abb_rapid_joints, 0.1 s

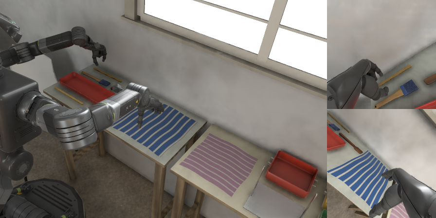R joints 50 129 -48 124 112 -38 4, 340 -480 940, 0 0 -100, 100 0 0, 96, tips 15 -12 123, 21 106 124, 4 106 125, -13 107 122, -28 104 102. L joints 86 11 -63 79 39 -86 51, 644 -3 896, 5 0 -100, -99 10 -5, 21, tips 15 -21 124, 15 -71 125, 6 -43 74, -10 -40 66, -22 -39 60. Torso joints 180. Base. Camera -463 -927 1757, 70 32 -64, 47 -88 7
T_ROB_R: MoveAbsJ [50.5,129.1,-47.9,123.5,112.2,-38.0,3.6], vmax, fine, tool0;
T_ROB_R: g_MoveTo 96.0;
T_ROB_R: Set_thumb [14.9,-11.9,123.1];
T_ROB_R: Set_index [21.1,105.6,124.2];
T_ROB_R: Set_middle [3.9,106.2,125.3];
T_ROB_R: Set_ring [-12.6,106.7,121.6];
T_ROB_R: Set_little [-28.2,104.3,102.2];
T_ROB_L: MoveAbsJ [86.4,10.7,-62.9,78.6,39.1,-86.0,50.7], vmax, fine, tool0;
T_ROB_L: g_MoveTo 21.0;
T_ROB_L: Set_thumb [15.2,-21.3,124.2];
T_ROB_L: Set_index [15.5,-71.2,124.9];
T_ROB_L: Set_middle [6.3,-43.3,73.9];
T_ROB_L: Set_ring [-9.8,-40.4,66.0];
T_ROB_L: Set_little [-21.5,-38.8,59.6];
Set_torso [180.1];
Set_base [0.0,0.0,0.0];

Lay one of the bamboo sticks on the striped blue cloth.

T_ROB_L: MoveAbsJ [84.1,9.6,-63.7,73.2,37.2,-79.4,48.3], vmax, fine, tool0;
T_ROB_L: g_MoveTo 18.4;
T_ROB_L: Set_thumb [15.2,-25.3,123.2];
T_ROB_L: Set_index [15.5,-67.2,123.9];
T_ROB_L: Set_middle [6.3,-44.4,74.2];
T_ROB_L: Set_ring [-10.8,-40.4,66.2];
T_ROB_L: Set_little [-21.5,-39.5,59.8];
